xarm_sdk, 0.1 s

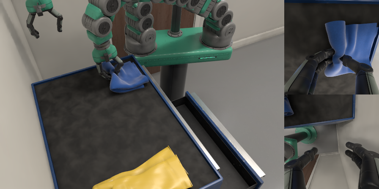R 288 -607 1142, 0 0 -100, 24 -97 0, 72, tips 0 -45 145, 12 44 146, -12 44 147. L 433 -379 1005, -2 8 -100, -24 97 8, 6, tips 0 25 144, 12 2 144, -12 2 145. Camera 1219 -329 1689, -69 7 -72, 12 99 -2
right.set_servo_cartesian([287.7, -606.9, 1141.7, -179.9, 0.2, 13.8])
right.set_gripper_position(482)
right.move_thumb(0.0, -44.8, 145.3)
right.move_index(11.5, 44.1, 146.4)
right.move_middle(-11.5, 43.6, 146.6)
left.set_servo_cartesian([433.2, -378.8, 1005.5, 175.5, 0.1, -166.1])
left.set_gripper_position(41)
left.move_thumb(0.0, 25.2, 143.8)
left.move_index(11.5, 2.1, 144.1)
left.move_middle(-11.5, 1.8, 144.7)

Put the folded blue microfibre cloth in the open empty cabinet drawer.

right.set_servo_cartesian([287.8, -606.8, 1141.8, -180.0, 0.2, 13.8])
right.move_thumb(0.0, -45.0, 145.5)
right.move_index(11.5, 44.1, 146.3)
right.move_middle(-11.5, 43.7, 146.7)
left.set_servo_cartesian([429.6, -364.9, 1049.4, 179.1, -0.1, -166.1])
left.set_gripper_position(0)
left.move_thumb(0.0, -0.1, 133.8)
left.move_index(11.5, 19.6, 134.6)
left.move_middle(-11.5, 21.1, 133.5)
